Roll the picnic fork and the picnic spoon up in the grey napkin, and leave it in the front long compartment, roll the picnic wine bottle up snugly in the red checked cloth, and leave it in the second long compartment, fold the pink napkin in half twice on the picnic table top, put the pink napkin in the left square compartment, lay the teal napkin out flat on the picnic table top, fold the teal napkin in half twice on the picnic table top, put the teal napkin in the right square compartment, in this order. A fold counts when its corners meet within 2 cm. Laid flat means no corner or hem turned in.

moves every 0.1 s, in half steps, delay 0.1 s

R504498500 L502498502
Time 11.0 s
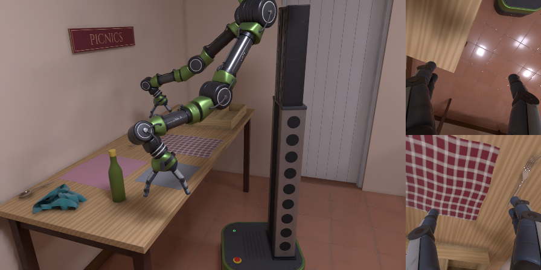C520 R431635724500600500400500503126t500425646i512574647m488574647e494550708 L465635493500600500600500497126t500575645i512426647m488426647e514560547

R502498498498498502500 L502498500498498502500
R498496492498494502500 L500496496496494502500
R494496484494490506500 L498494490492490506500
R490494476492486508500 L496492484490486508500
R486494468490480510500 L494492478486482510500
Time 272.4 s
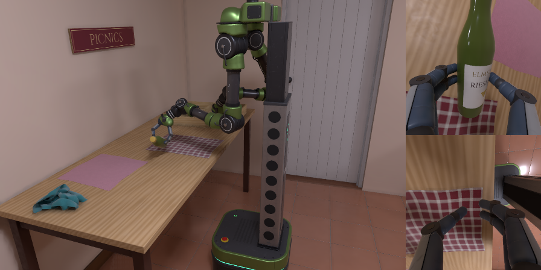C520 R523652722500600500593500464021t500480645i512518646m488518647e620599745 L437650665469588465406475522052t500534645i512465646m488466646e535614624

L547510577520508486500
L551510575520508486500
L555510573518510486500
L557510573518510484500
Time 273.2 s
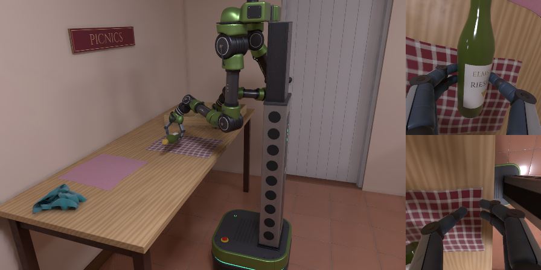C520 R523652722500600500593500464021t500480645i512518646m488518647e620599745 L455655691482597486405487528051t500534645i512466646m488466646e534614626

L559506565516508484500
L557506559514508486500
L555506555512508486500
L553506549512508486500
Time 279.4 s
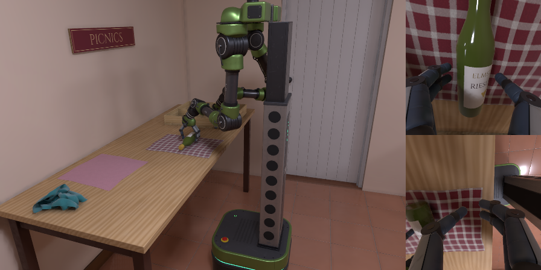C520 R523652722500600500593500464021t500480645i512518646m488518647e620599745 L476667714501600505407500537083t500550645i512451646m488451646e533613629

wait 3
L502498498
L502490498
L502482498
L502472496498500500500
L502466494
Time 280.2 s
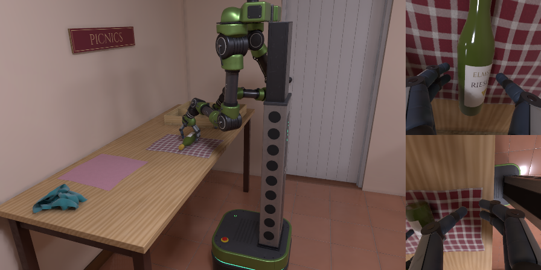C520 R523652722500600500593500464021t500480645i512518646m488518647e620599745 L476665714501600505407500537083t500551645i512450646m488450646e533613629

L500462492498500502500
L500460492498500502500
L500460494
L500462494496500500500
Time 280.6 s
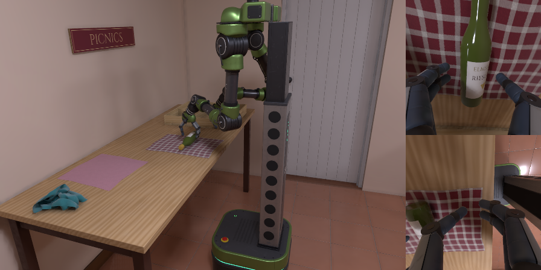C520 R523652722500600500593500464021t500480645i512518646m488518647e620599745 L476659713501600504407499537083t500551645i512450646m488450646e533613629

L502466496
L500472496
hold
hold
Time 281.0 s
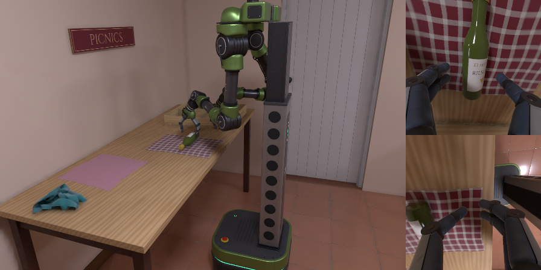C520 R523652722500600500593500464021t500480645i512518646m488518647e620599745 L476654713501600502407500537083t500551645i512450646m488450646e532613630

L502496498
hold
hold
hold
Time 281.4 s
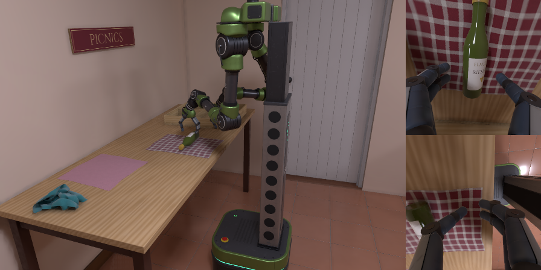C520 R523652722500600500593500464021t500480645i512518646m488518647e620599745 L476653712501600502407500537083t500551645i512450646m488450646e532613630

R500502498 L506498490t500490500i500509500m500509500
R500504496 L512496480t500487500i500512500m500512500
R498508492 L522496462t500487500i500512500m500512500
R498512488 L529496450498498502500t500487500i500512500m500512500
R498514486 L535496440t500488500i500512500m500512500
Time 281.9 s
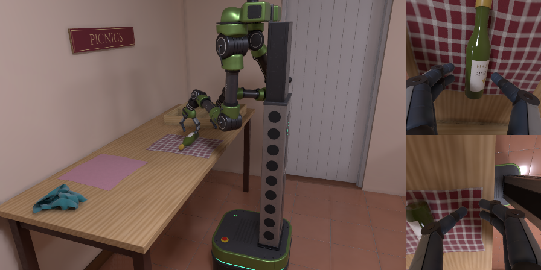C520 R522653722500600500593500464021t500480645i512518646m488518647e619600745 L478652709501600502407500537060t500538645i512461646m488461646e535614626

R498516486 L537498436t500488500i500512500m500512500
R496518486 L539498434t500489500i500512500m500512500
R496518486 L539498436498500500500t500491500i500512500m500511500
R498518488 L539496438t500494499i500505499m500505499
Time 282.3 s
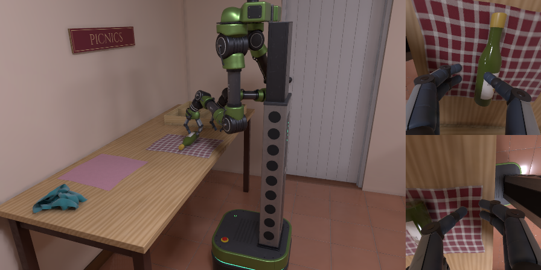C520 R522656720500600500593500464021t500480645i512518646m488518647e617601747 L484652698500600501407499536032t500524645i512475647m488475647e540613615

R498518488 L539498440t500498500i500502500m500502500
R500518490 L539504442t500497499i500503499m500503499
R500518488 L539510444t500488496i500510497m500510497
R500518488 L539520444t500499500i500501500m500501500
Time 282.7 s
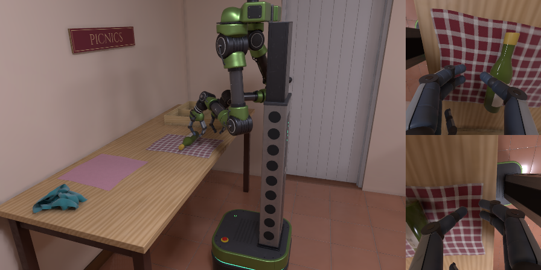C520 R521659718500600500593500464021t500480645i512518646m488518647e616601748 L490652688500600501407499536023t500520644i512480646m488480646e545611604

R500518488 L537526446t500492498i500506499m500506499
R500518490 L537534444t500506503i500497502m500497502
R500518490 L537538446
R500518490 L539540448
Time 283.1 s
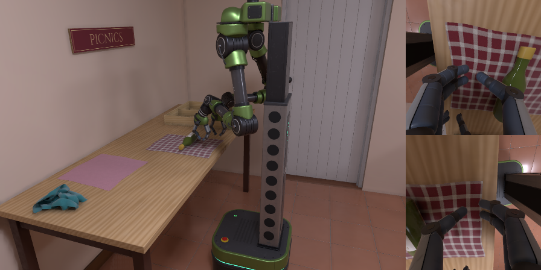C520 R521662716500600500593500464021t500480645i512518646m488518647e614602749 L497657679500600501407500536014t500515644i512484646m488484646e549607593

R500518492 L539542452
R500514494 L532536460
R500512496 L524528470
L514516484500498500500
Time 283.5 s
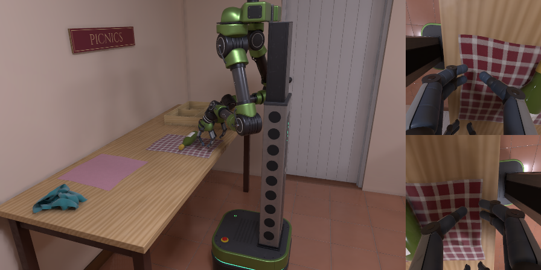C520 R521665715500600500593500464021t500480645i512518646m488518647e613602750 L502663672500600501407500536021t500520646i512482647m488482646e551603585

hold
hold
hold
hold
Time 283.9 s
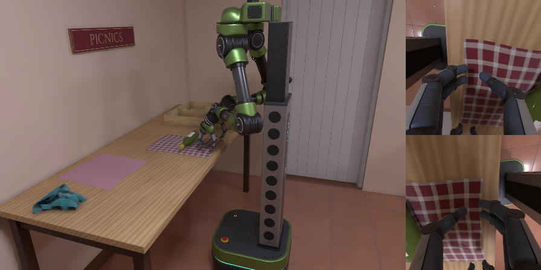C520 R521665715500600500593500464021t500480645i512518646m488518647e613602750 L504665670500600500406500535021t500520646i512482647m488482646e551603583

hold
hold
R500500500 L500502502
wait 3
R500504500500498500500 L500504500
R500510500 L498508502
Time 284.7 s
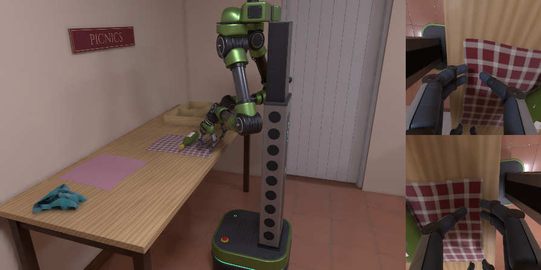C520 R521665715500600500593500465021t500480645i512518646m488518647e613602750 L504665670500600500406500535021t500520646i512482647m488482646e551603584

R500514500 L498514502
R500516500 L498516502
R500518500 L500520500
R498518500 L500520500500502500500
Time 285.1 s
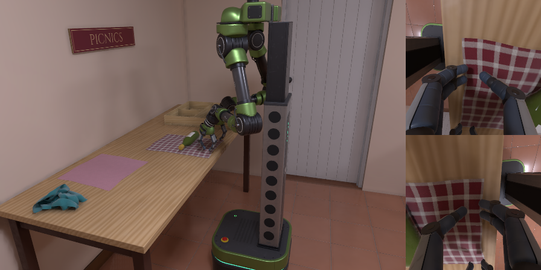C520 R521668715500600500594500465021t500480645i512518646m488518647e613602749 L503668671500600500406500535021t500520646i512482647m488482646e551603584

R498520500 L500520500
R498520500 L498520502
R500518500 L498518500
R500514502 L498514500
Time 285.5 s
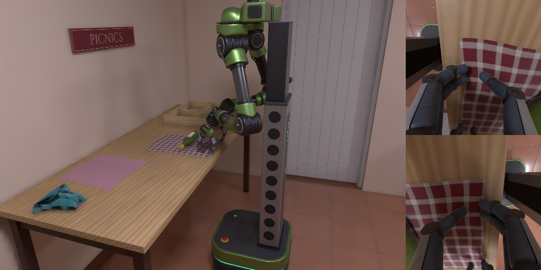C520 R521671715500600500594500465021t500480645i512518646m488518647e612603749 L503671671500600500407500536021t500520646i512482647m488482646e551604585

L498508500
R500504500
L500502498
hold
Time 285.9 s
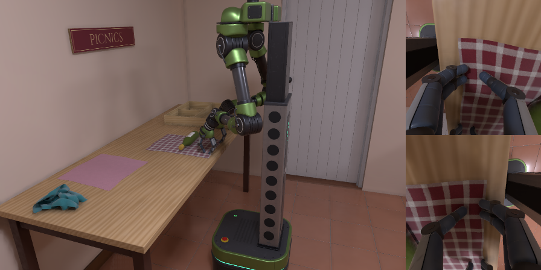C520 R521672715500600500594500465021t500480645i512518646m488518647e612603749 L503672671500600500407500536021t500520646i512482647m488482646e551604585

R500500500
hold
L500502500
R500502500
R500504500 L500504500
R500506500 L500506500
R500506500
hold
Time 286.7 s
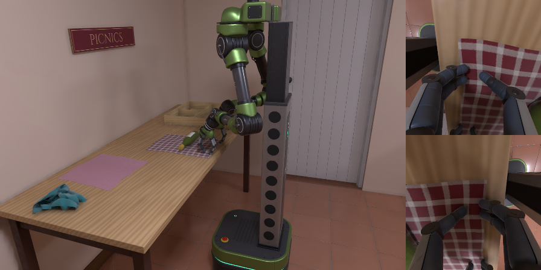C520 R521673715500600500594500465021t500480645i512518646m488518646e612603749 L503673671500600500407499536021t500519645i512482646m488482646e551604585

L500504500
hold
Lm500499500
Ri500501501
Rm500501501
hold
Rt500504500i500497500m500497500 Lt500496500i500503500m500503500
R498506502i500495500m500495500 L498504500t500495500i500504500m500504500
R496504502t500505500 L496504502i500504500
R494504502t500505500i500496500m500496500 L494504502t500495500i500504500m500504500
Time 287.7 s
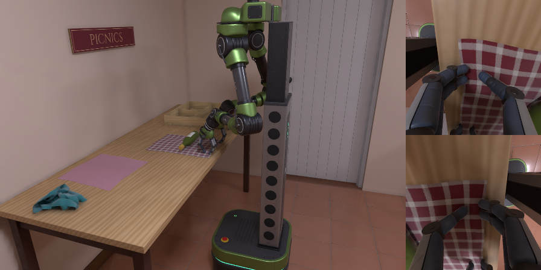C520 R520673715500600500594500465015t500483645i512515646m488515646e612603748 L503673671499600501407499536015t500516645i512484646m488484646e551604586

R494504502i500496500m500496500 L494504502t500495500i500504500m500504500
R494504504t500505500i500496500m500496500 L494504502t500495500i500504500m500504500
R494504504t500504500i500496500m500496500 L494504502t500495500i500504500m500504500
R494504502t500504500i500496500m500496500 L494504502t500495500i500504500m500504500
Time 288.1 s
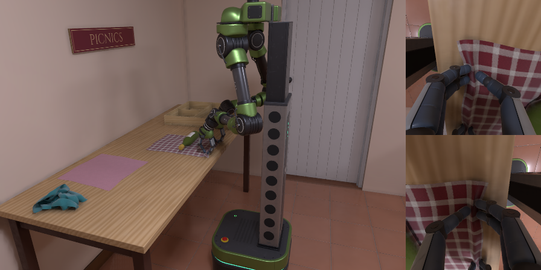C520 R519673715500600500594500465006t500488645i512511646m488511646e612603747 L501673671499600500407499536006t500511645i512488646m488488646e551604587

R494504502t500504500i500496500m500496500 L494504502t500496500i500504500m500504500
Rt500504500i500496500m500496500 Lt500496500i500504500m500504500
R498506502t500504500i500496500m500496500 L496504500t500496500i500504500m500504500
Rt500504500i500496500m500496500 Lt500496500i500504500m500504500
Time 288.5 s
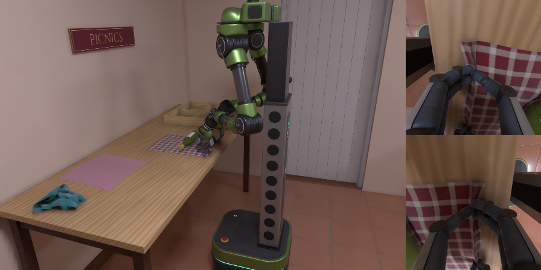C520 R518673716500600500594500465000t500492645i512507646m488507646e611604746 L501673672500600500407499536000t500507645i512492646m488492646e552605587

R502506500t500503500i500495500m500495500 Lt500501500i500505500m500505500
Rt500500499i500495500 Lt500501500i500501500m500506500
Rt500500499i500494499m500499499 Lm500506499
Rt500506498i500496498m500496498 Lt500496499i500503499m500502499
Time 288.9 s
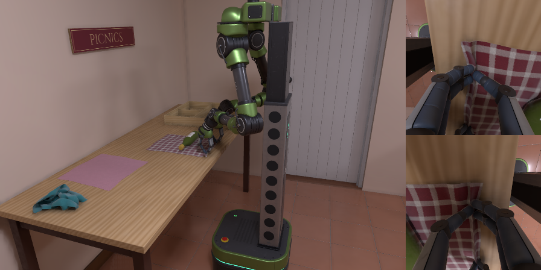C520 R518672716500600500594500465000t500491646i512505647m488505647e612604746 L501673672500600500407499536000t500508646i512493647m488495647e552605587

Rt500510496i500495497m500495497 Lt500493497i500505498m500504498
Rt500511496i500495497m500493497 Lt500490496i500507497m500506497
Ri500494497
hold
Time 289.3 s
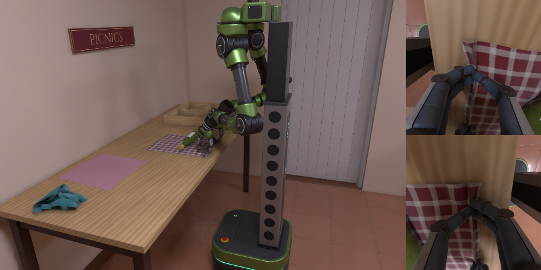C520 R518673716500600500594501465000t500493645i512505647m488505646e611604746 L500673672500600501407499536000t500507646i512493647m488495647e552605588

hold
R502502500t500511496i500492497m500492497 L500500500t500490496i500508497m500508497
R502496500t500515493i500489495m500489495 L498496500t500485493i500512495m500511495
R500488500498500498500t500516492i500488494m500488494 L498488502t500484492m500512494
R498482502t500516492 L496480502
R496474502 L496472504498498500500
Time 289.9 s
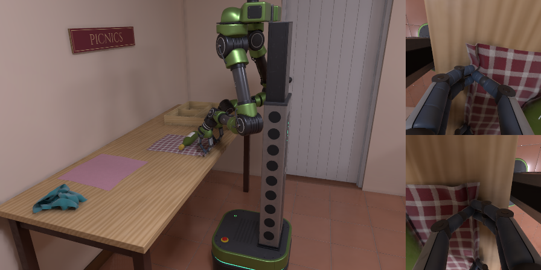C520 R518671716500600500594500465000t500494645i512504646m488505646e612604746 L500671672500600501407500536000t500506645i512494647m488495647e552605588

R494468502m500488495 L494466504
R492462502 L492462506
R490458504 L490460504
R488456506 L488458504
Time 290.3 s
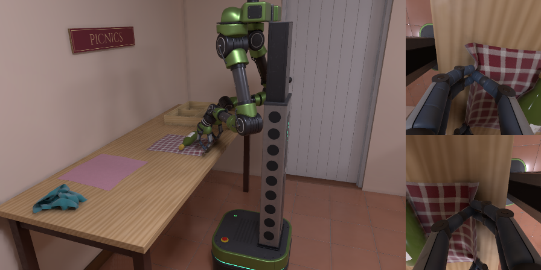C520 R517665716500600499594499465000t500494645i512504646m488505646e612604745 L499665673500600500406500535000t500506645i512494647m488495647e552605589

R484456506 L486456504
R482458506 L482456504
R478458508 L480458504
R476460510 L478460506
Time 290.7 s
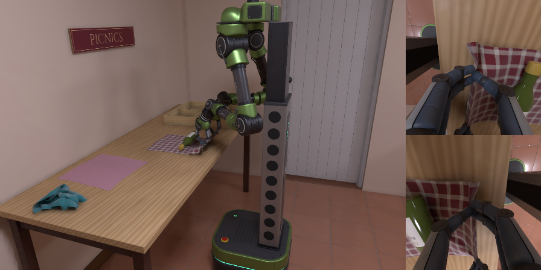C520 R514658717500600499594499465000t500494645i512504646m488505647e611605742 L496658674500600500406500535000t500506645i512494647m488495647e553606591

R476462510 L476462508
R474466510 L474464510
R472466508 L472466510
R472468508 L470468512
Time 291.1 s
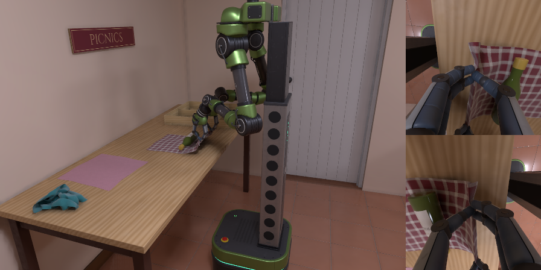C520 R509652719500600499594499465000t500494645i512504646m488505646e607607739 L492652675500600500406500535000t500506645i512494647m488495647e552608596

R472470508 L470470512
R470472512500500498500 L468472512500500498500
R466474514 L466474512
R464476514498500496500 L464476512498500498500
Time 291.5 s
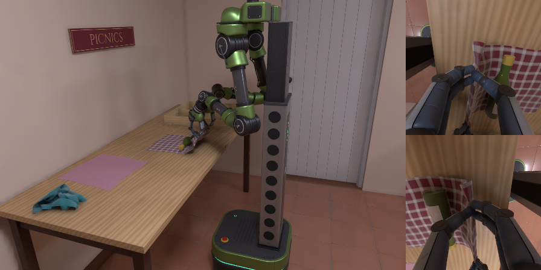C520 R504647721501600499594499465000t500494645i512504646m488505646e602609735 L487647677501600500406501535000t500506645i512494647m488495647e551610602

R462478514 L462478514498500498500
R462480514 L462482514498500496500
R462484514500500496500 L462484514
R460488514500500496500 L460488514498500496500
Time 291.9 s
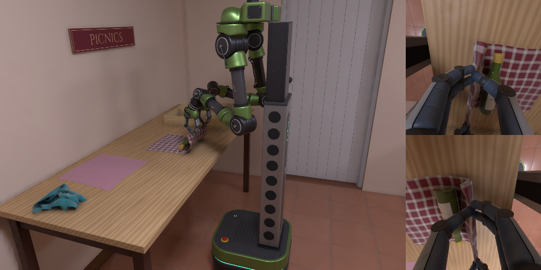C520 R498644723503600498594497465000t500494645i512504646m488505646e595611731 L480644680503600499406503535000t500506645i512494647m488495647e547612610

R460494514498500494500 L460492514498500496500
R458496516 L460496516498500494500
R456498517498500496500 L460496516498500494500
R456498517498500494500 L458496516498500494500
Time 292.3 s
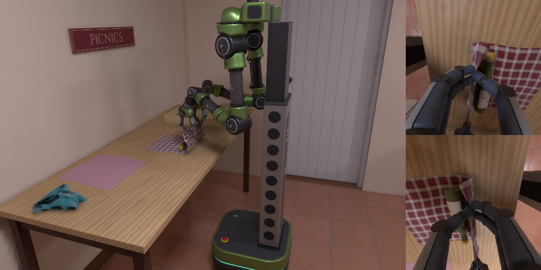C520 R491643726506600497594493465000t500494645i512504646m488505646e586613729 L473643683506600497407506535000t500506645i512494646m488495647e542613617

R458498516498500494500 L460498514498500494500
R458500516498500494500 L460502514498500494500
R460504516498500492500 L458506514498500492500
R460510514498500492500 L460512514498500492500
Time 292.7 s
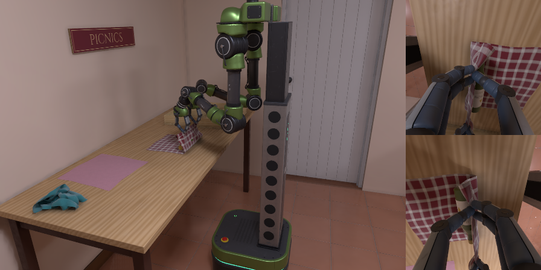C520 R484644729510599496593489465000t500494645i512504646m488505646e576614728 L466643685510599496407511535000t500506645i512494646m488495647e536614624

R460516514496500490500 L460518512496500492500
R462520512496500490500 L464520512496500492500
R466522510496500490500 L466522510496500490500
R468526510496500490500 L468526510496500490500
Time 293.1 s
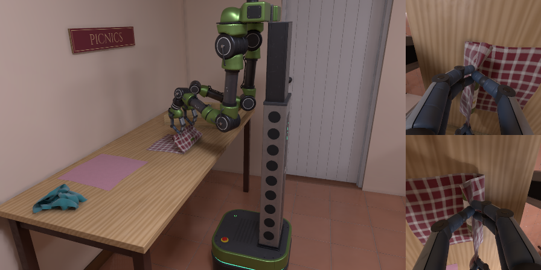C520 R477647731516598493592482466000t500494645i512504646m488505646e567613728 L460647688515599494408516535000t500506645i512494646m488495647e529613630

R470528510496500490500 L470530510496500490500
R472532510496500490500 L472534512496500490500
R476536510496500490500 L474536512496500490500
R480536508496500490500 L478538508496500488500
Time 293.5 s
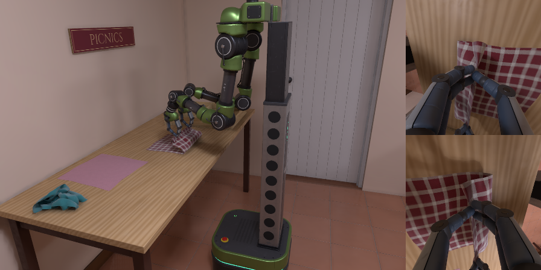C520 R472652733522597491591476466000t500494645i512504646m488504646e560613728 L455652690522597491409523534000t500506645i512494646m488495646e524612634

R484538506496500490500 L482540506496500488500
R488538504498500490500 L488538502498500490500
R492538504498500490500 L492536500498500492500
R496532502498500492500 L496532498498500492500
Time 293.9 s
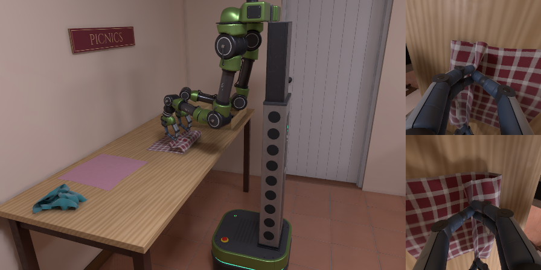C520 R470659734529595489589469467000t500494645i512504646m488504646e555612729 L452659690528595489411530534000t500506645i512494647m488495646e520611637

R500528502498500494500 L498526500498500494500
R500522500498500496500 L500520498498500494500
R502516500498500496500 L502516498
hold
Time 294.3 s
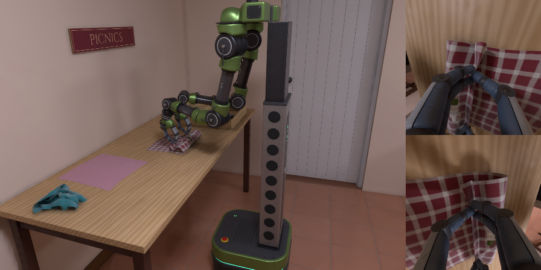C520 R469663734532594488588466467000t500494645i512504646m488504646e553612729 L452663690531594488412534534000t500506645i512494647m488495646e518611638

R502504498
hold
hold
hold
hold
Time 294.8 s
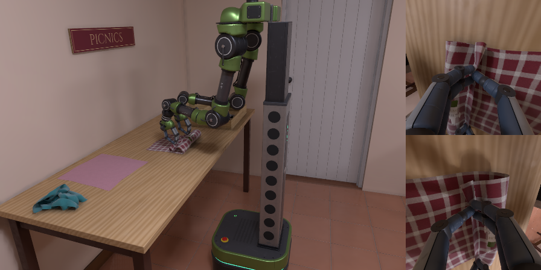C520 R469664734532594487588465468000t500494645i512504646m488504646e553611729 L452664690532594488412534534000t500506645i512494647m488495646e518611638

hold
hold
L502498498
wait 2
R500498500t500513493i500491495m500491495 Lt500488493i500510495m500509495
R498500500t500503497i500499498m500499498 L500500500t500497497i500502498m500501498
R496498502t500492500i500509500m500509500 L496498500t500508500i500492500m500491500
R494498502502502500500t500488501i500512501m500512501 L494496502t500512501i500489501m500488501
R490494504t500487501i500513501m500513501 L492494504500498500500t500513501i500488501m500487501
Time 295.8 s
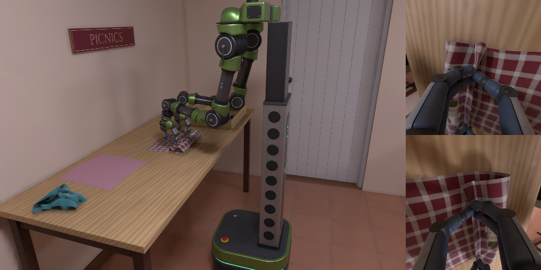C520 R469664734532594488588465467005t500488645i512510646m488510646e552611729 L452664690532594488412534533005t500511645i512489646m488489646e518611638

R488492504502502502500t500493501i500508501m500508501 L490492504t500508500i500493500m500493500
R486484506502500506500i500503500m500503500 L488486506502500504500t500503500m500497500
R486478508504500508500 L488478506504500508500
R490468508504500512500 L492470504504500512500t500499500
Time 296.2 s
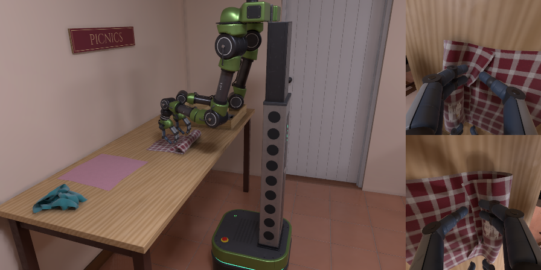C520 R466662735530595489588468466019t500481646i512517647m488518647e551611729 L449662691530595489411532533020t500519645i512482646m488482647e516611639

R496462506506500514500 L496464502506500514500
R504458506506500518500 L502460500506500518500
R510454504508500520500 L506454498508500520500
R516450506508500522500 L510450496508500522500i500501500
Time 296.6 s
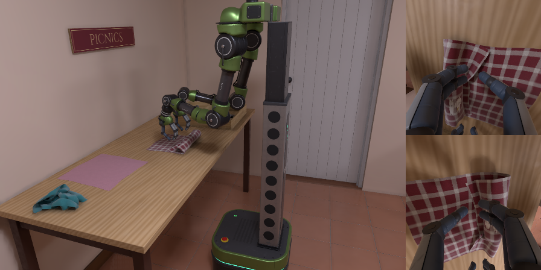C520 R466655736521597492591478465019t500481646i512517647m488518647e555612729 L449656692521597492409522534019t500518645i512482646m488482647e520612637

R520448506508500522500 L514448494508500522500
R520454506506500520500 L516454494506500518500
R518464504506500514500 L514462496504500514500
R512478502504500508500 L510476496
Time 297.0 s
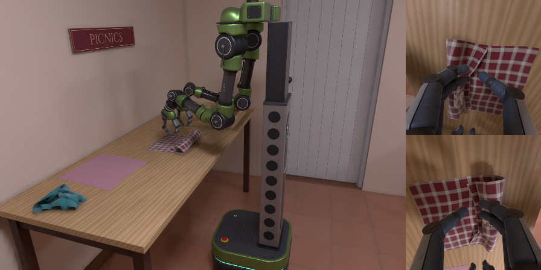C520 R468648737510599496593490465019t500481646i512517647m488518647e563613728 L451648691510599496407511535019t500518645i512483646m488482647e525613633

L504488498502500504500
hold
hold
hold
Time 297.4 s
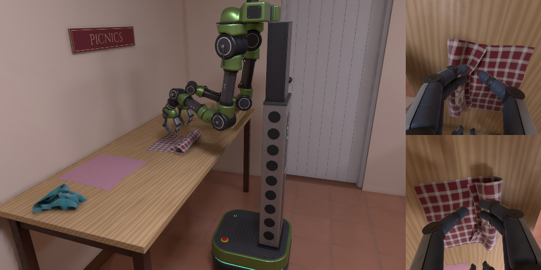C520 R469647738508600497593491464019t500481646i512517647m488518647e564613728 L451647691508600497407509535018t500518645i512483646m488482647e526613632

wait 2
R506496504 L506498500500500504500t500496500i500503500m500504500
R508494510500502502500 L510498502502500508500i500504500m500505500
R516492518500504502500 L518498504504500514500t500496500m500505500
R522490524500506502500 L526496508506500518500t500495500i500504500m500505500
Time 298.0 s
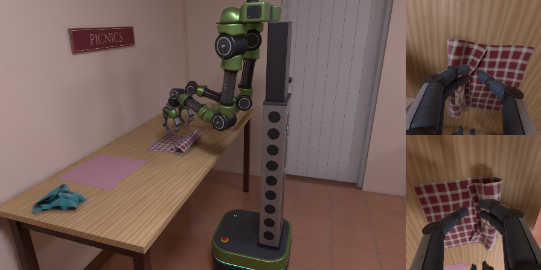C520 R469646739508600497593492464019t500481646i512517647m488518647e565613728 L451646691506600498407506535012t500515645i512486646m488486647e528613631

R528486530502508504500 L532496510508500522500i500504500m500505500
R532484536502510504500 L536496512510500526500t500495500i500504500m500505500
R534482538502512504500 L540496514512500530500t500495500i500504500m500505500
R536482538502512504500 L540496514512500530500t500495500i500504500m500505500
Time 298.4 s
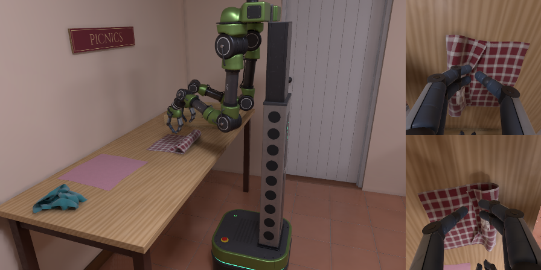C520 R474644744506600497591494459019t500481646i512517647m488518647e569614728 L456646693493600502407493535003t500510645i512490646m488491647e536614624

R536482536502512504500 L540498516512502530500t500496500i500504500m500504500
R538484534502512502500 L540498518510500530500i500504500m500503500
R538484534502512502500 L540498520510500532500t500497498i500502499m500503498
R538484532502512502500 L538498520512500532500t500492496i500506498m500507497
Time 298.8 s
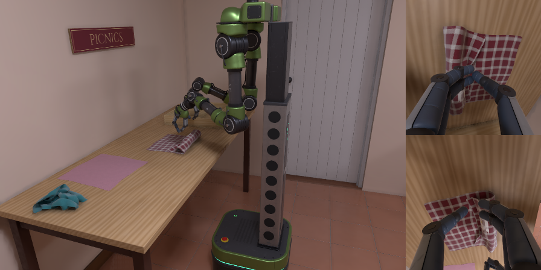C520 R480641750504600498588496453019t500481646i512517647m488518647e574614728 L462646696476597509410474534000t500506645i512494646m488495647e542613615

R540484532502512504500 L536498520512502532500t500487494i500509496m500511495
R540482530502512504500 L534500522512502530500t500486493i500510495m500511495
R540482528502510504500 L534500524512500530500t500488494i500509496
R538484526502510504500 L532502524512500530500
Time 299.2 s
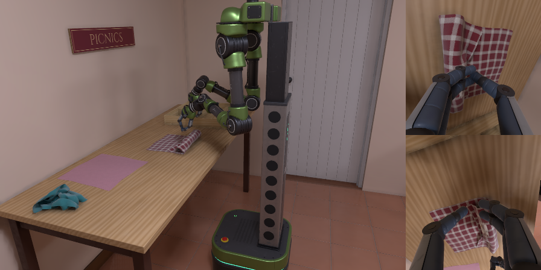C520 R486639755501600498585498447019t500481646i512517647m488518647e579613726 L467645699459590515416456532000t500502644i512496645m488497646e543612608

R538486522502512502500 L530502526512500532500
R538484522502514502500 L530504526510500532500
R540484520502516500500 L530508528510500530500
R540484518502516500500 L528514530512502530500
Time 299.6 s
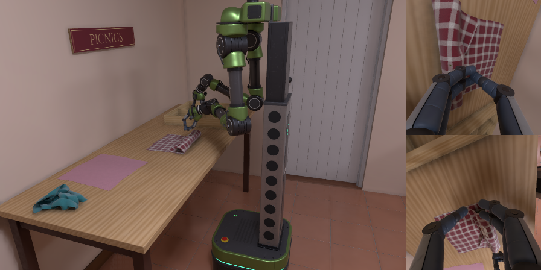C520 R492636759500600499581500441019t500481646i512517647m488518647e583613725 L472646704443580521425440528000t500502644i512496645m488497646e541611605

R540484518502518500500 L528522532512502530500
R542484516500518500500 L528528532512500532500
R544486513500518500500 L528532534512500532500
R544486513500518500500 L528532536512500530500
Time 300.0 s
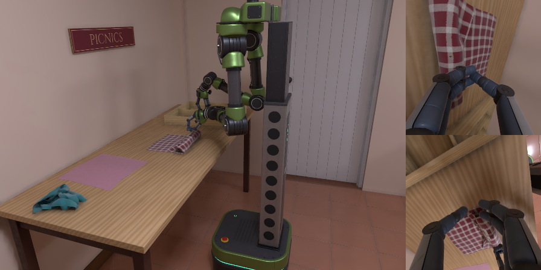C520 R499634762499600500575500433019t500481646i512517647m488518647e587613723 L476649709430567526437426524000t500502644i512496645m488497646e537612607

R542488510500516500500 L526530534510502528500
R536488506500514500500 L522526530508502524500
R528490504502510500500 L518520524506502518500
R520492502502508500500 L512514518506500512500
